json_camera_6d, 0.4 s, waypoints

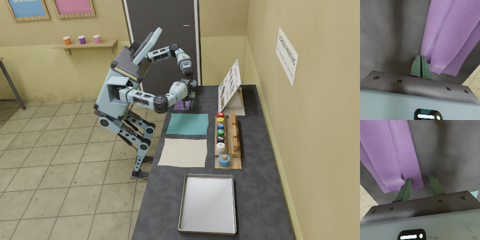R 65 -103 2032, 8 81 58, 99 0 -15, 44. L 86 -215 2187, 9 81 57, -99 1 15, 2. Base. Camera 1112, -9 -81 -58
{"right": {"position": [0.065, -0.103, 2.032], "rotation": [0.122, -0.584, 0.803, 0.989, 0.002, -0.148], "gripper": 0.044}, "left": {"position": [0.086, -0.215, 2.187], "rotation": [-0.116, 0.582, -0.805, -0.989, 0.006, 0.147], "gripper": 0.002}, "base": [0.000, 0.000, 0.000]}

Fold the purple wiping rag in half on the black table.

{"right": {"position": [0.066, -0.099, 2.035], "rotation": [0.121, -0.583, 0.804, 0.989, 0.005, -0.146], "gripper": 0.040}, "left": {"position": [0.085, -0.213, 2.190], "rotation": [-0.116, 0.584, -0.803, -0.989, 0.003, 0.146], "gripper": 0.000}, "base": [0.000, 0.000, 0.000]}
